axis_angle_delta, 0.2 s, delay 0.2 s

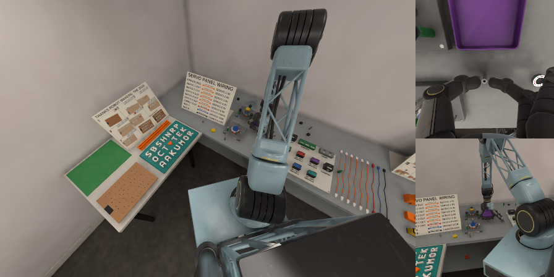R 550 -330 26, 0 0 -100, -78 -62 0, 14, tips 0 -20 158, 30 125 157, 0 17 160, -30 122 159. Base. Camera 10 186 872, 54 -13 -83, -24 -97 0

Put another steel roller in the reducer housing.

position: -0.1 0.0 0.1; rotation: -0.42 -0.89 -0.18 0.1; gripper: 0.9; thumb: 0.0 0.3 0.0; index: 0.0 0.0 0.0; middle: 0.0 -0.4 0.0; ring: 0.0 0.3 -0.3
base: 0.0 0.0 0.0
